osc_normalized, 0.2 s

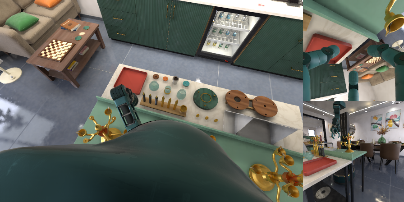R 402 283 996, 25 48 -84, -15 88 45, 54, tips 0 -36 152, 31 18 153, -31 18 152. Base. Camera 91 18 1719, 44 13 -89, 28 -96 0

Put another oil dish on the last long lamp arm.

[0.044, -0.145, 0.004, 0.091, 0.005, -0.193, 0.26, 0.000, 0.000, 0.000, 0.000, 0.000, 0.000, 0.000, 0.000, 0.000, 0.000, 0.000, 0.000]
